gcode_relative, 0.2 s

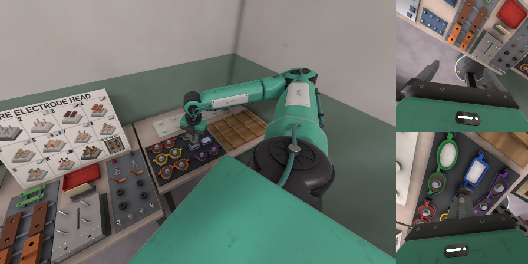R 424 -404 55, -1 -1 -100, -95 -32 1, 14. L 478 249 291, 0 0 -100, 0 -100 0, 110. Base. Head -49 45. Camera 107 -62 582, 45 -53 -71, -76 -65 0

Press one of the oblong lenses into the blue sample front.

T1 G91 G1 X0.0 Y0.1 Z-0.7 A0.0 B0.0 C0.0 S0.0
